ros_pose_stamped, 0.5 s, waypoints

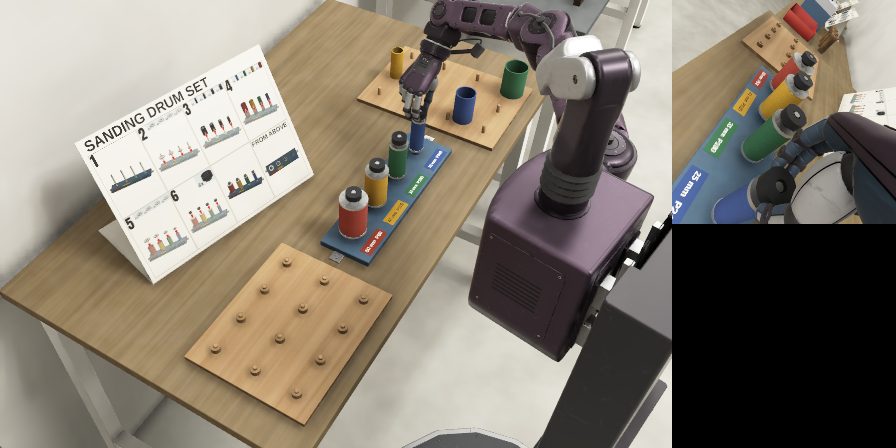R 505 -359 120, 0 1 -100, -3 100 1, 26, tips 13 19 104, 20 58 105, 5 58 105, -8 33 54, -18 33 49. Base. Camera -155 659 1107, 44 -50 -74, -75 -66 0
pose: {position: {x: 0.5055, y: -0.3586, z: 0.1197}, orientation: {x: 0.016, y: -1.000, z: -0.007, w: 0.002}}
gripper: {position: 0.0259}
thumb: {thumb_x: 0.0128, thumb_y: 0.0194, thumb_z: 0.1044}
index: {index_x: 0.0197, index_y: 0.0581, index_z: 0.1051}
middle: {middle_x: 0.0052, middle_y: 0.0578, middle_z: 0.1053}
ring: {ring_x: -0.0084, ring_y: 0.0334, ring_z: 0.0544}
little: {little_x: -0.0180, little_y: 0.0326, little_z: 0.0491}
base: {forward: 0.0000, left: 0.0000, turn_left: 0.000}

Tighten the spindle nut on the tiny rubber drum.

pose: {position: {x: 0.5050, y: -0.3588, z: 0.1191}, orientation: {x: -0.276, y: -0.961, z: -0.004, w: 0.003}}
gripper: {position: 0.0102}
thumb: {thumb_x: 0.0148, thumb_y: 0.0408, thumb_z: 0.0983}
index: {index_x: 0.0187, index_y: 0.0470, index_z: 0.1021}
middle: {middle_x: 0.0053, middle_y: 0.0467, middle_z: 0.1012}
ring: {ring_x: -0.0083, ring_y: 0.0334, ring_z: 0.0505}
little: {little_x: -0.0174, little_y: 0.0330, little_z: 0.0453}
base: {forward: -0.0001, left: 0.0000, turn_left: 0.000}
